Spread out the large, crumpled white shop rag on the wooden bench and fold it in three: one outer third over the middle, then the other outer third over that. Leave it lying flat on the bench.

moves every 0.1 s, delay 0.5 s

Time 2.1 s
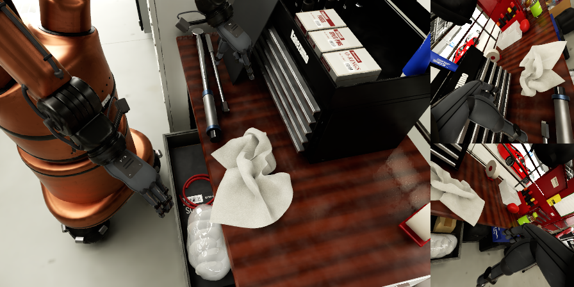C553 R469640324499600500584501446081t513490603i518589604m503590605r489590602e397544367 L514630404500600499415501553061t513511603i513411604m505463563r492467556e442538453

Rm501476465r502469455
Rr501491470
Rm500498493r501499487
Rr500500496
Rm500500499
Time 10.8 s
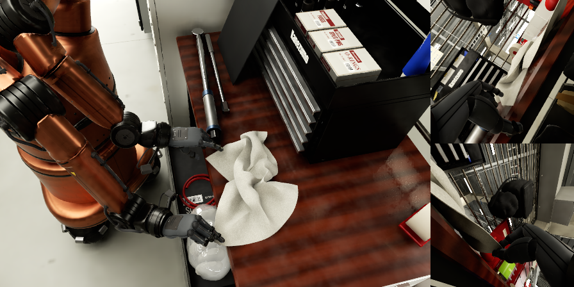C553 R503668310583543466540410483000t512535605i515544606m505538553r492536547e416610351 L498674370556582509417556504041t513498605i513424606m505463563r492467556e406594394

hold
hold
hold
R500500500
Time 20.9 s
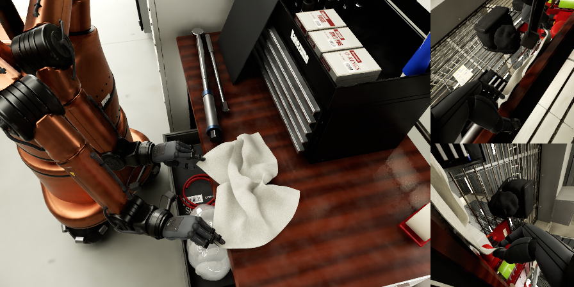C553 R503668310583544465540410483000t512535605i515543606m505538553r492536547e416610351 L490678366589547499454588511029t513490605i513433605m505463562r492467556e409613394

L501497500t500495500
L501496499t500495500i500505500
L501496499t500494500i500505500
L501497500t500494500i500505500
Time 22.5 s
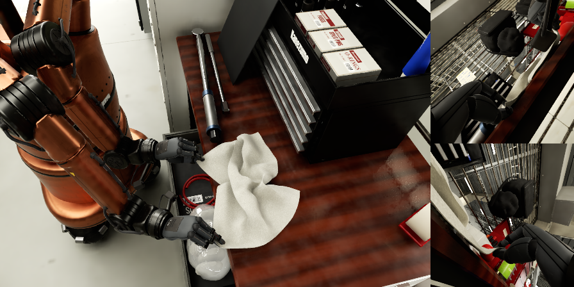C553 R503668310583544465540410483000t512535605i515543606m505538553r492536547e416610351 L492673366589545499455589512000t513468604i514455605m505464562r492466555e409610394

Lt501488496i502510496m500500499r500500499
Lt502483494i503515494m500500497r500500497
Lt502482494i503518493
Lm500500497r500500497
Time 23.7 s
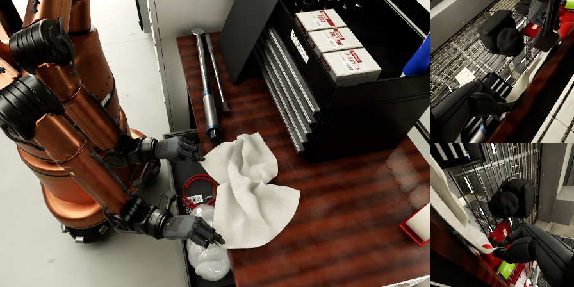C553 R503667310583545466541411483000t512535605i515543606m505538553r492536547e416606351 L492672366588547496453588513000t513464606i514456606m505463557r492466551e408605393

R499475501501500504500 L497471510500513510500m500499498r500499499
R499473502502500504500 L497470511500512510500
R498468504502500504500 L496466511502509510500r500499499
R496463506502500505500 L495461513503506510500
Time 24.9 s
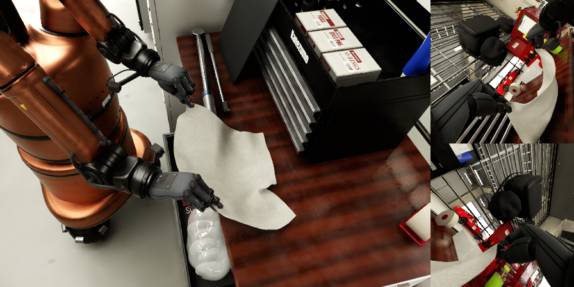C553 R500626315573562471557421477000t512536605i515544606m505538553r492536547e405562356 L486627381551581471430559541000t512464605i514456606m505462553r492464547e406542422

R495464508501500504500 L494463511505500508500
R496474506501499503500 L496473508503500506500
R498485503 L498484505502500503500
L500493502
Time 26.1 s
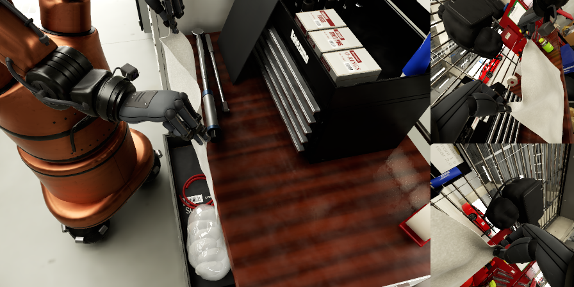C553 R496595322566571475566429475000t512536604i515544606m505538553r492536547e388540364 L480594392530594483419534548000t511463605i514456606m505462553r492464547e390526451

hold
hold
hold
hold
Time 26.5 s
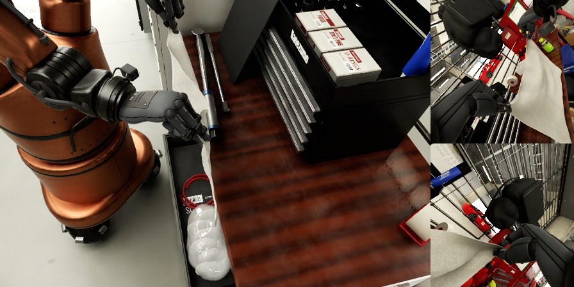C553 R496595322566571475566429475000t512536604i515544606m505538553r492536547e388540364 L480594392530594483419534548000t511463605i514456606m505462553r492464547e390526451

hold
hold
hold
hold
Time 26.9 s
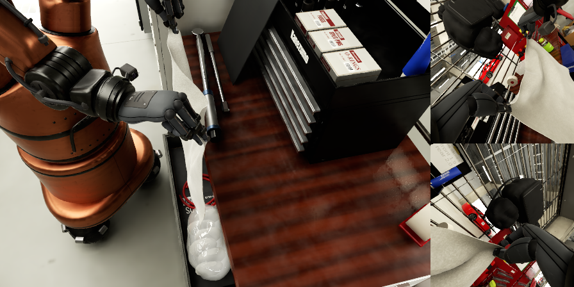C553 R496595322566571475566429475000t512536604i515544606m505538553r492536547e388540364 L480594392530594483419534548000t511463605i514456606m505462553r492464547e390526451

hold
hold
hold
hold
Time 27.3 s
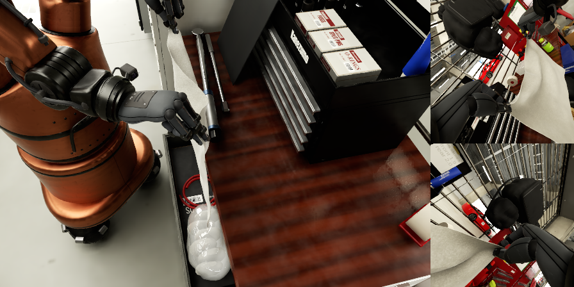C553 R496595322566571475566429475000t512536604i515544606m505538553r492536547e388540364 L480594392530594483419534548000t511463605i514456606m505462553r492464547e390526451

hold
hold
hold
hold
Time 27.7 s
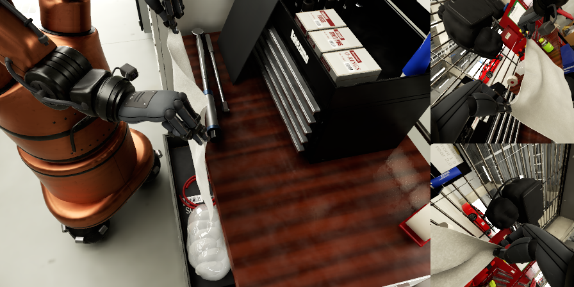C553 R496595322566571475566429475000t512536604i515544606m505538553r492536547e388540364 L480594392530594483419534548000t511463605i514456606m505462553r492464547e390526451

hold
hold
hold
hold
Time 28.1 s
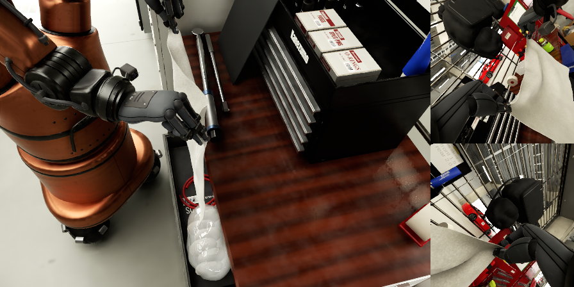C553 R496595322566571475566429475000t512536604i515544606m505538553r492536547e388540364 L480594392530594483419534548000t511463605i514456606m505462553r492464547e390526451

hold
hold
hold
hold
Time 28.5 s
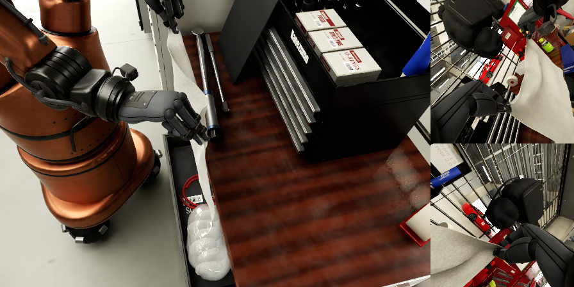C553 R496595322566571475566429475000t512536604i515544606m505538553r492536547e388540364 L480594392530594483419534548000t511463605i514456606m505462553r492464547e390526451

R501507500500502500500 L500508501
R502517499500504500500 L501517502500499500500
R503531499500506500500 L502530504
R504541499500507500500 L503541505500499500500
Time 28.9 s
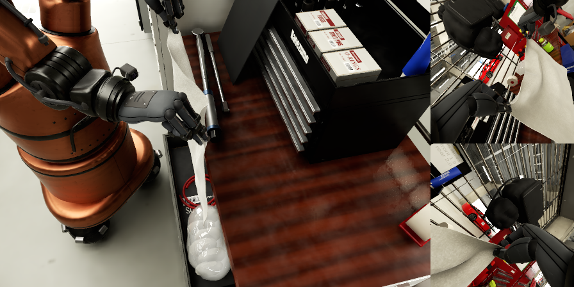C553 R496595322566571475566429475000t512536604i515544606m505538553r492536547e388540364 L480594392530594483419534548000t511463605i514456606m505462553r492464547e390526451

R507546500500507501500 L507546506500498500500
R511547501500505501500 L512545506500497500500
R516544503500502501500e532529503 L518542507500496500500
R521542505501500501500 L524539507499495499500
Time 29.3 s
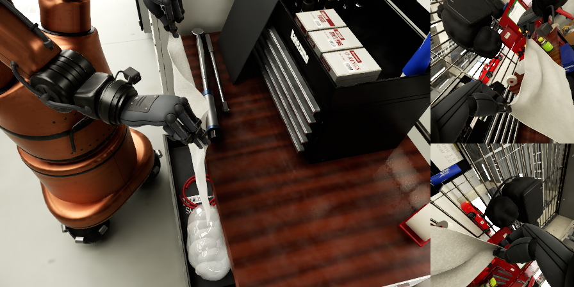C553 R496602322565571472565429472000t512536604i515544606m505538553r492536547e393543365 L481602393530594484419534547000t511463605i514456606m505462553r492464547e394526450

R524540507501498502500 L527537507499495499500
R524540506501497502500 L527537508499495499500
R524538506501497502500 L527535508499495499500
R524535507501498502500 L528534507500495498500
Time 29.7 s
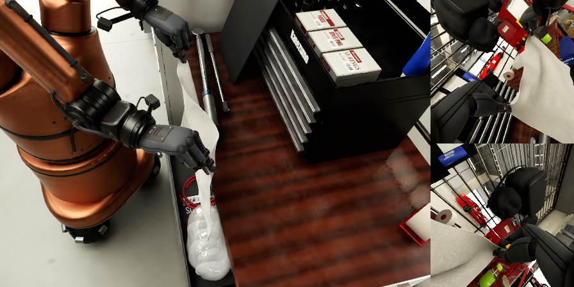C553 R500620322562571467563430467000t512536604i515544606m505538553r492536547e406554366 L485619395531594485417534544000t511463605i514456606m505462553r492464547e409530441

R523531507501498502500 L528531507500496498500
R523528506501497503500 L527528507499497498500
R523525506501497503500 L527526507499497498500e525528487
R523524506501498503500 L527526507499497498500e523529488
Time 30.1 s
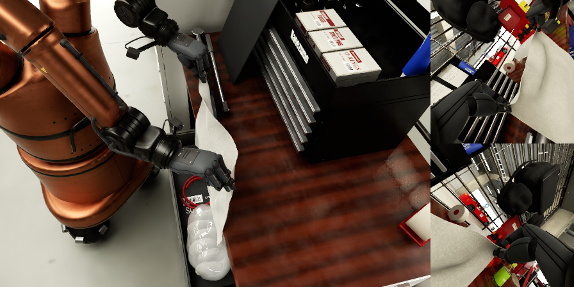C553 R510638324561574470566432468000t512536604i515544606m505538553r492536547e417569366 L497636398533593486414536537000t511464605i514456606m505462553r492464547e424540430

R523523505501498503500 L527526507499497498500
R523523506501498502500 L527526507499497498500
R522522506501498502500 L526524507499498498500
R520521505501498503500 L524522506499498498500
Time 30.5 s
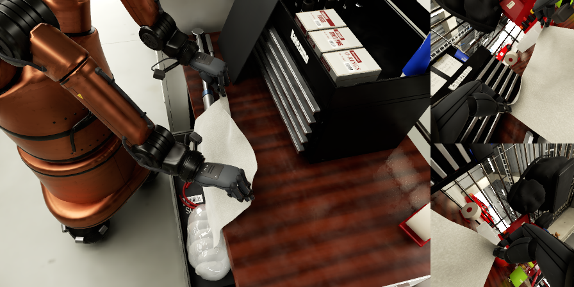C553 R521652327559576474570435470000t512536604i515544606m505538553r492536547e423584366 L509650401537592488413539532000t511464605i514456606m505462553r492464547e436553423

R516515504 L518517505500498498500
R510509502 L512511503
R504503501500500500500
L501501501
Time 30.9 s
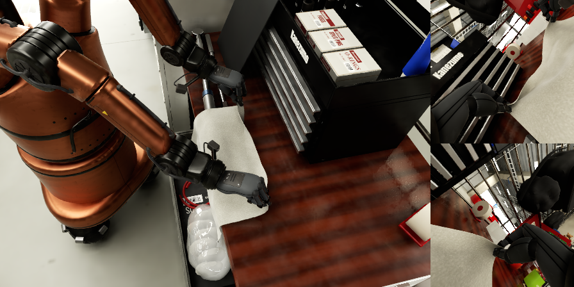C553 R532664330556580478574439471000t511536604i515544606m505538553r492536547e427601368 L523663404540591488413542527000t511464605i514456606m505462553r492464547e447565420

hold
R500500500
hold
hold
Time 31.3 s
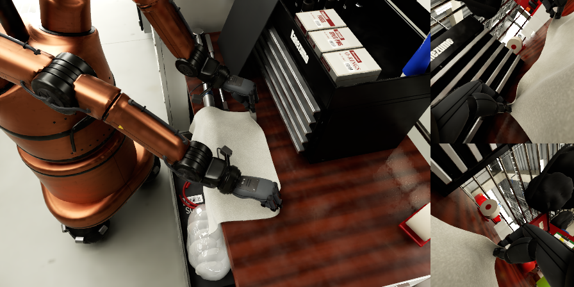C553 R537669331555581479576441471000t511536604i515544606m505538553r492536547e427615370 L529668405542590489414543525000t511464605i514457606m505462553r492464547e451572420

hold
hold
L500499500
L500498500
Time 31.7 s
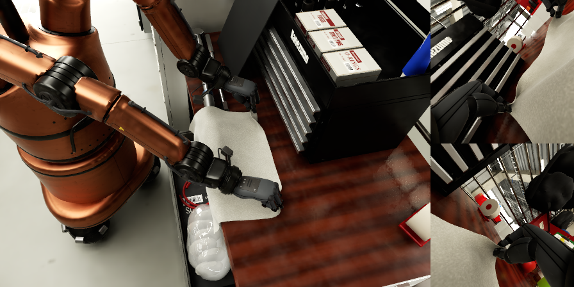C553 R537669331555581479576441471000t511536604i515544606m505538553r492536547e426615370 L529668406542590489414543525000t511464605i514457606m505462553r492464547e451572420

hold
hold
hold
hold
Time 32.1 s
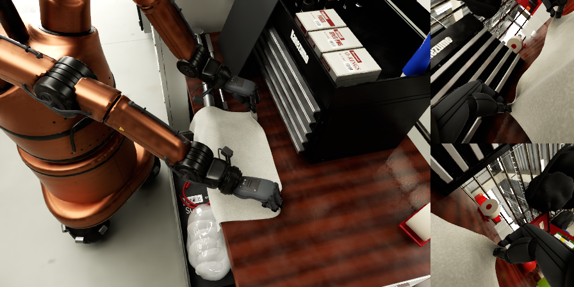C553 R537669331555581479576441471000t511536604i515544606m505538553r492536547e426615370 L529668406542590489414543525000t511464605i514457606m505462553r492464547e451572420

hold
hold
hold
hold
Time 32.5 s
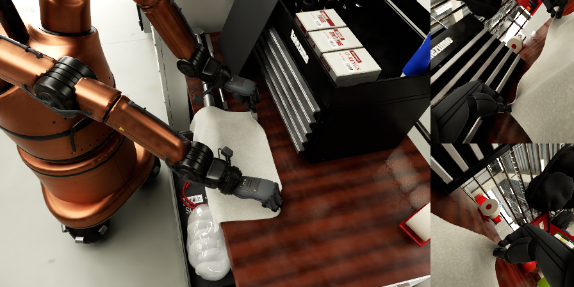C553 R537669331555581479576441471000t511536604i515544606m505538553r492536547e426615370 L529668405542590489414543525000t511464605i514457606m505462553r492464547e451572420

hold
hold
hold
hold
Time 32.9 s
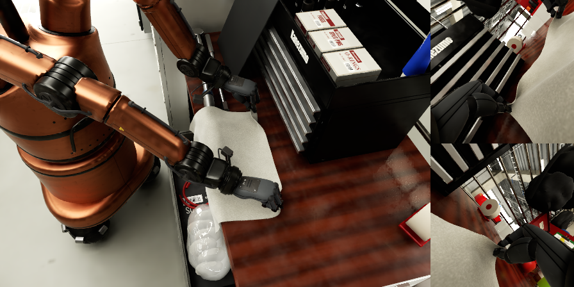C553 R537669331555581479576441471000t511536604i515544606m505538553r492536547e426615370 L529668405542590489414543525000t511464605i514457606m505462553r492464547e451572420

hold
hold
hold
R501493500500500499500 L500495499500499501500
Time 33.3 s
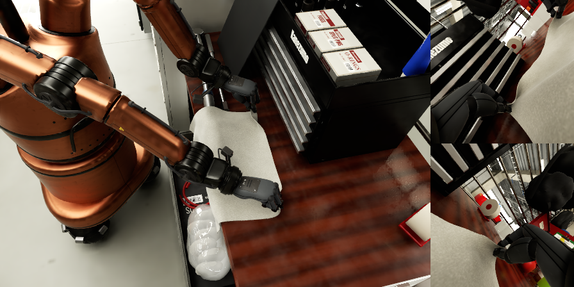C553 R537669331555581479576441471000t511536604i515544606m505538553r492536547e426615370 L529668405542590489414543525000t511464605i514457606m505462553r492464547e451572420

R502486499499500497500 L500488498500497502500
R504476499498500494500 L500479497501495504500
R505469498497500492500 L501473496502495506500
R506463497497500492500 L501468496501495507500
R505462498497500493500 L501467496501494507500
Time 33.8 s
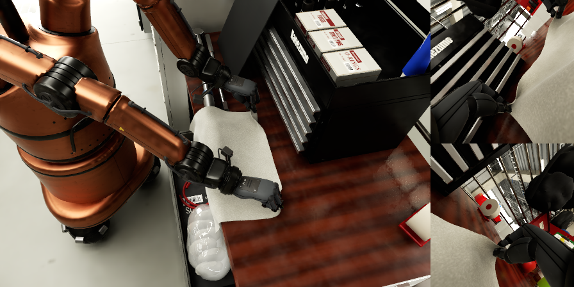C553 R537669331555581479576441471000t511536604i515544606m505538553r492536547e427614370 L529668405542590489413543525000t511464605i514457606m505462553r492464547e450571420

R504461499498500493500 L500466496501495506500
R504460499498500494500 L500467496501497505500
R503463499498500495500 L500470497501497505500
R503468499498500496500 L500474497501497504500
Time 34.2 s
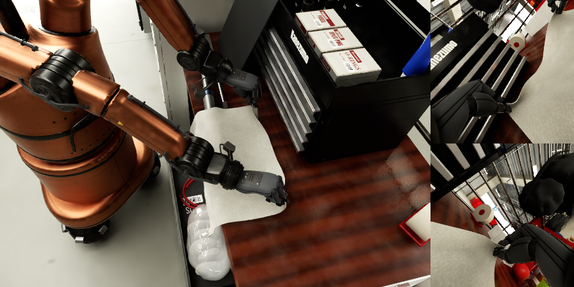C553 R540655330563574476569432474000t511536604i515544606m505538553r492536547e427607370 L529656404535594493408535519000t511464605i514456606m505462553r492464547e445562421

R502481499 L500484498501498502500
R502495499500500499500
R501511500 L500507500500500499500
R498523499501500501500 L500517500500501498500
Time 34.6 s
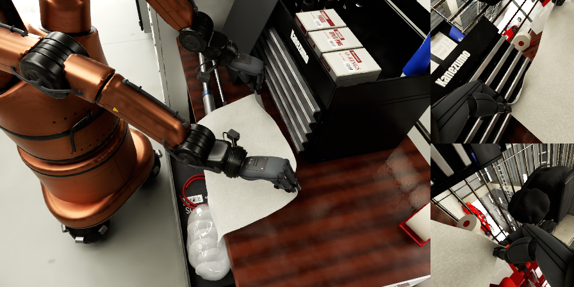C553 R542638329570567473562425476000t512536605i515544606m505538553r492536547e427597370 L529642402527596496405527514000t511463605i514456606m505462553r492464547e437554422

R497529499501500502500 L499522500500502496500
R497532499501500503500 L498522500499502495500
R496531499501500503500 L496522500499502495500
R493529498501501503500 L495521500499502495500
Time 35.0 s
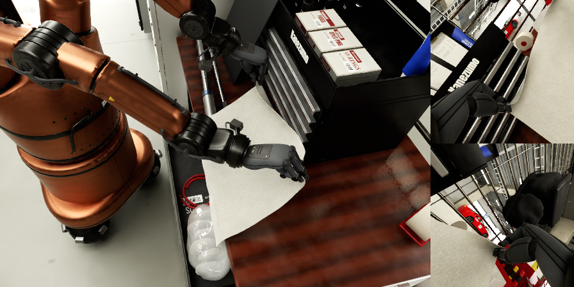C553 R542636329571565473561424477000t512536605i515544606m505538553r492536547e427597370 L529640402525597497404526513000t511463605i514456606m505462553r492464547e435554420

R489525497501501503500 L491518499498504494500
R485521496501501503500 L487514498498506492500
R482516495501502504500 L483511496498507491500e499509493
R482513495502502504500 L483509496498507491500
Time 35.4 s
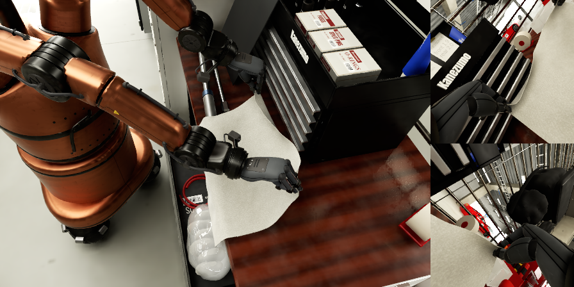C553 R541649328568568474564427476000t512536605i515544606m505538553r492536547e427606369 L528649402532595496406532515000t511464605i514457606m505462553r492464547e439559419

R486508497 L487506497498506493500
R491506498501501502500 L491503498499504496500
R496503499 L495501500
L498500500500500499500
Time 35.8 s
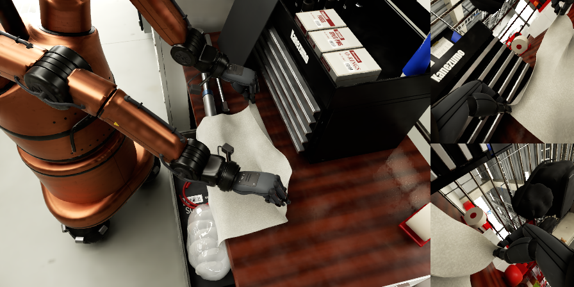C553 R536658327565571474566430474000t512536604i515544606m505538553r492536547e426605367 L525655401540591491411541520000t511464605i515457606m505462553r492464547e440563417

hold
hold
hold
hold
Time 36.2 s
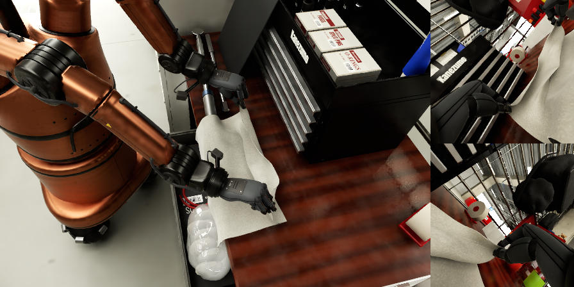C553 R530662325562574474568433471000t512536604i515544606m505538553r492536547e425601366 L520658399547587486417549526000t511464605i515457605m505462553r492464547e440565416

hold
hold
hold
hold
R496502499500500501500 L497501500499501499500
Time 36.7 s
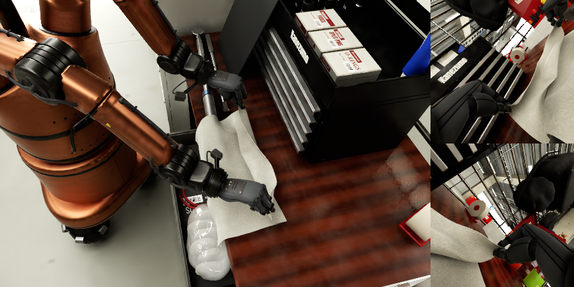C553 R530662325562574474568433471000t512536604i515544606m505538553r492536547e425601366 L520658399548587486417550526000t511464605i515457605m505462553r492464547e440565415

R493504498 L493502499499501497500
R490506497501501502500 L489503498499501496500
R487508496502502503500 L486503497498502495500
R486510496502502504500 L485503497498503494500
R487510496501501504500 L486503497498502494500
R489507496501501503500 L488503498498502495500
R492505497501501502500 L491502498
R496503499
